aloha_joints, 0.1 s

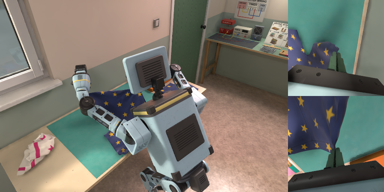R joints 138 27 -86 88 -78 100 -25, 551 -125 151, 1 0 -100, 100 -6 1, 3. L joints 143 29 -85 53 95 -111 -68, 644 290 226, 0 0 -100, 100 -6 0, 2. Torso joints 288. Base. Camera -623 684 1091, 65 -48 -58, -61 -79 -2
[2.498, 0.502, -1.488, 0.922, 1.654, -1.932, -1.189, 0.02, 2.416, 0.475, -1.509, 1.536, -1.366, 1.747, -0.429, 0.03, 0.288, 0.000, 0.000, 0.000]

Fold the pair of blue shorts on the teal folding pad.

[2.516, 0.509, -1.506, 0.929, 1.674, -1.938, -1.188, 0.00, 2.419, 0.474, -1.508, 1.532, -1.363, 1.752, -0.432, 0.00, 0.289, 0.000, 0.000, 0.000]
